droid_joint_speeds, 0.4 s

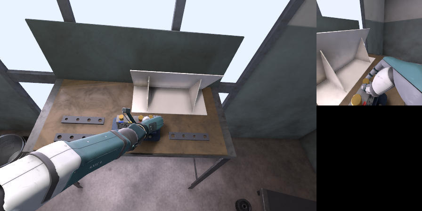R joints 37 36 99 -10 59, 637 -392 988, 70 12 -71, 17 -99 0, 6, tips 15 32 124, 15 61 125, 7 45 63. Torso joints 610. Base. Camera 230 -362 1638, 59 -8 -80, -1 -100 9

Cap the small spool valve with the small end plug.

[0.00, 0.05, 0.00, -0.05, 0.00, 1.00, 0.000, 0.000, 0.000, 0.000, 0.000, 0.000, 0.000, 0.000, 0.000, 0.000, 0.000, 0.000, 0.000]
